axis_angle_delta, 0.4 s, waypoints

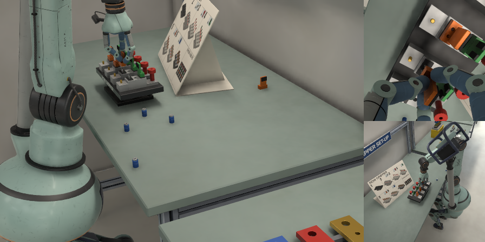R 204 199 140, 0 1 -100, 100 1 0, 10, tips 0 -1 143, 17 8 146, -17 9 146. Base. Camera -256 -1453 724, 33 84 -43, 92 -39 -6

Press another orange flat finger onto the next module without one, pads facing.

position: -0.1 0.0 -0.6; rotation: 0.10 -0.26 -0.96 1.7; gripper: 0.0; thumb: 0.0 0.4 -0.2; index: -1.8 -0.4 -0.9; middle: 1.7 -0.4 -0.8
